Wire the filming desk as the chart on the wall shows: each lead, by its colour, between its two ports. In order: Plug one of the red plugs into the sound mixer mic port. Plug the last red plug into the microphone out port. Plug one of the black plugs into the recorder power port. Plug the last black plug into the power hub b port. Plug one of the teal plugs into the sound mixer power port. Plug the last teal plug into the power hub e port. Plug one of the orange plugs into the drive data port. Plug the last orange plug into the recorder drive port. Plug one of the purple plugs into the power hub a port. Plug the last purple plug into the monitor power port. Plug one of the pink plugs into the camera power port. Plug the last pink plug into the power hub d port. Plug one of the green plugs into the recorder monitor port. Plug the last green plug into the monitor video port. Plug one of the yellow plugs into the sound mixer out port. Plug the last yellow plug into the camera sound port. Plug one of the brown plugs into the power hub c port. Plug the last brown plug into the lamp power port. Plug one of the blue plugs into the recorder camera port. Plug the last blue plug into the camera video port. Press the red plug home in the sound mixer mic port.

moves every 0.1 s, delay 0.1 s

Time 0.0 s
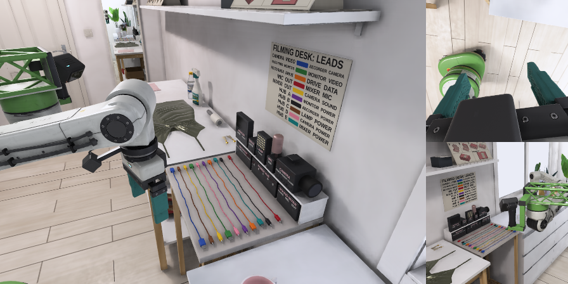C528 R465596356500600500564500423094e386557344

hold
B503501495
B510503482
B518506465
B526508451
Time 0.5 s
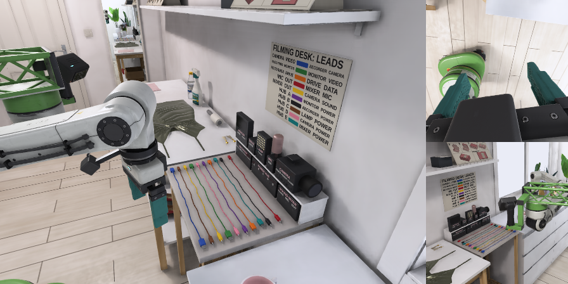C528 R466596351500600500559500419094e386557344

B531510442
B534510437
B533510438
B530509444
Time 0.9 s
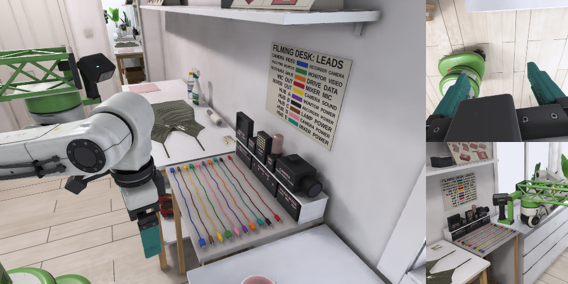C528 R467596333500600500543500410094e387557341

B524508455
B515505471
B506502488
hold
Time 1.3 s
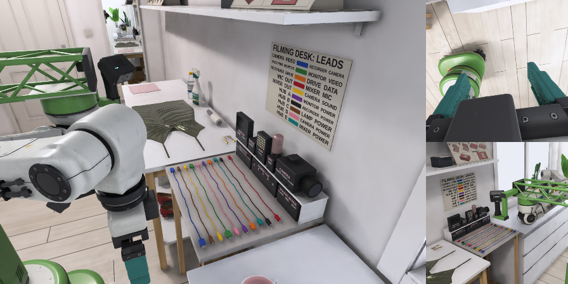C528 R467596324500600500535500406094e387557339

hold
hold
hold
B500500500
R500498500
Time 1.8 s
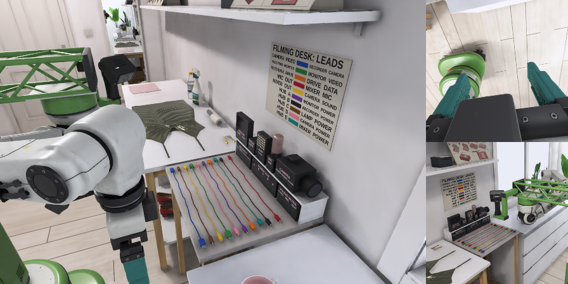C528 R466596324500600500535500406094e387557339

R500492500e500493500
R500485500e500485500
R500479500e500479500
R500475500e500477501
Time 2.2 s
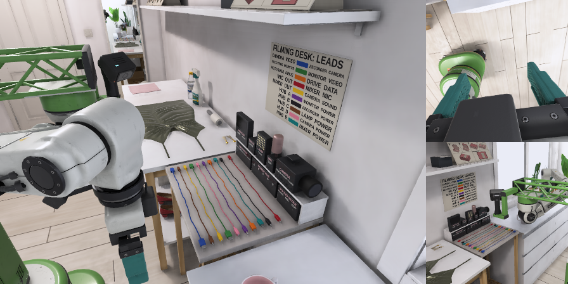C528 R467591324500600500535500406094e388551339

R500474500e501477501
R500478500e500479500
R500480500e500479500
R499480500e500480500
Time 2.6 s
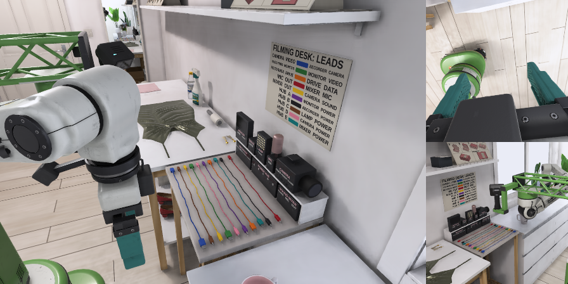C528 R467581324500600500535500406094e388541340

R499480500e500481500
R500480500e500481500
R500481500e500481500
R500481500e500481500
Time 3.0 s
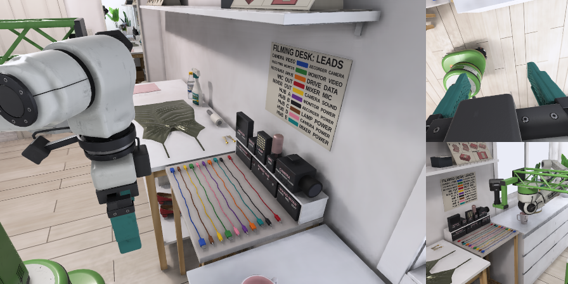C528 R466572324500600500535500406094e388533340

R500481500e500481500
R500482500e500481500
R500485500e499483499
R500491500e499489498
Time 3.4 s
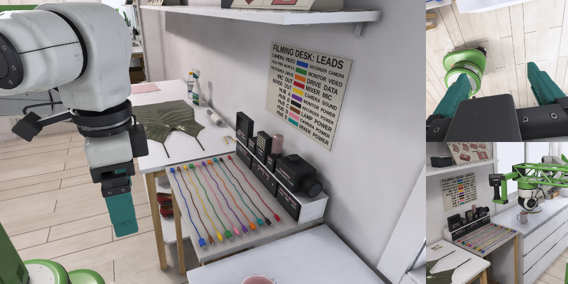C528 R467565324500600500535500406094e388525340

hold
hold
hold
hold
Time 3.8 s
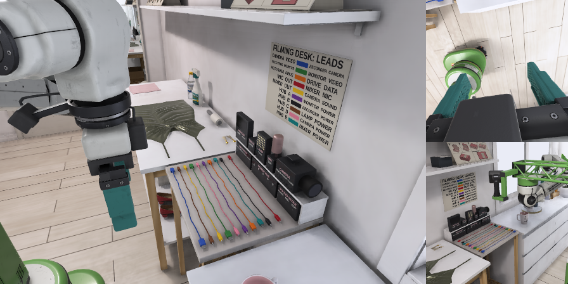C528 R467564324500600500535500406094e388524339

hold
R500500501
R502501502500499499500
R506503504501498498500
R510506506502496497500e502503499
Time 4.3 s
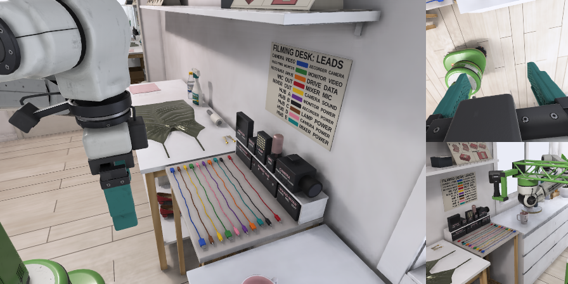C528 R467564325501600500536500407094e388525339

R514508509503495495500
R517509512503494493500e502505498
R521511516504493492500e502506498
R524513520505492491500e504508497
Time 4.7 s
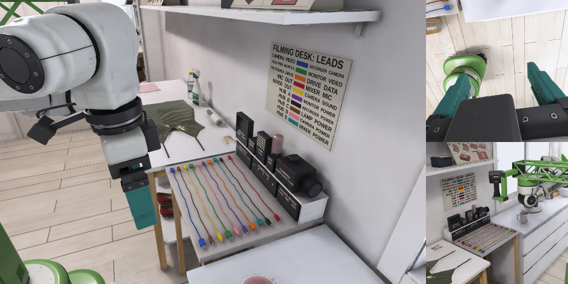C528 R474568329509600504543500410094e389527338

R527514524506491489500e504511496
R530513528506490488500e505512496
R532513532507490487500e506514496
R533513536509490485500e506515496
